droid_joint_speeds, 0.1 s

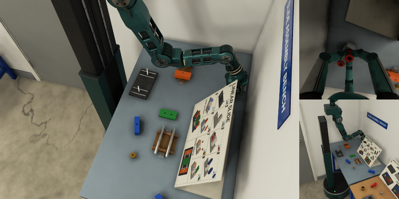R joints -16 16 86 -15 -65 -156, 525 98 68, 0 0 -100, -99 11 0, 12, tips 0 -14 151, 12 7 151, -13 8 152. Torso joints 844. Base. Camera 490 -681 1128, -25 48 -84, 92 38 -6

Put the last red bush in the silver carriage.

[0.00, 0.00, 0.00, 0.00, 0.00, 0.00, 1.00, 0.000, 0.000, 0.000, 0.000, 0.000, 0.000, 0.000, 0.000, 0.000, 0.000, 0.000, 0.000, 0.00]
